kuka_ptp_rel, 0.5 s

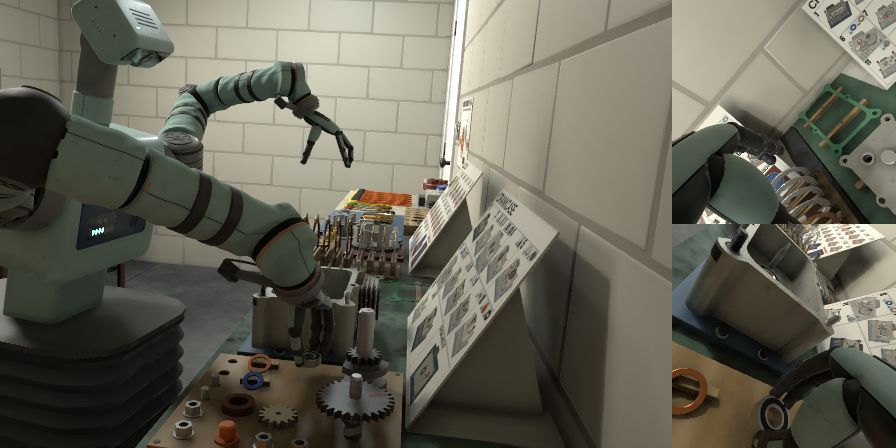R joints 106 67 -104 104 133 -38 -26, 508 -124 914, 0 0 -100, 27 96 0, 28, tips 13 18 104, 20 58 105, 5 59 105. L joints 89 136 -57 128 130 -79 53, 353 423 1132, 0 0 -100, -99 -16 0, 81, tips 13 10 103, 18 -89 104, 3 -90 105. Torso joints 200. Camera 741 -872 1241, -26 95 -18, 96 28 6

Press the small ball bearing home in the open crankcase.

R: PTP_REL {A1 0.40, A2 0.27, A3 0.19, A4 0.18, A5 0.25, A6 -0.52, A7 0.38}
R: GRIP(12.7)
R: SET_thumb({thumb_x 0.8, thumb_y 2.2, thumb_z -1.0})
R: SET_index({index_x -0.3, index_y -1.0, index_z -0.5})
R: SET_middle({middle_x 0.0, middle_y -1.3, middle_z -1.2})
